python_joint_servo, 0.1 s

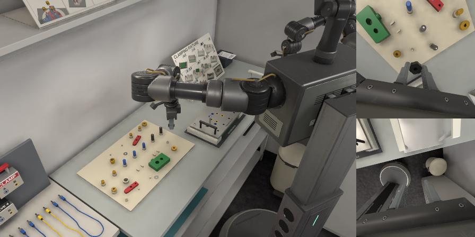R joints 108 37 -116 127 -70 3 -33, 428 -252 202, 0 0 -100, 50 -87 0, 44. L joints 90 57 -108 110 -73 -6 32, 450 398 117, 1 0 -100, 94 -34 0, 31. Torso joints 857. Base. Camera -552 832 1043, 70 -33 -63, -43 -90 0
right.servo_j([1.886, 0.648, -2.029, 2.212, -1.214, 0.046, -0.579])
right.gripper.move(0.044)
left.servo_j([1.568, 1.000, -1.880, 1.919, -1.277, -0.112, 0.554])
left.gripper.move(0.031)
torso.move(0.857)
base.move(0.000, 0.000, 0.000)

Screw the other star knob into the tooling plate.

right.servo_j([1.888, 0.649, -2.028, 2.213, -1.215, 0.049, -0.578])
left.servo_j([1.622, 0.853, -1.940, 1.973, -1.251, -0.102, 0.755])
left.gripper.move(0.001)
torso.move(0.854)
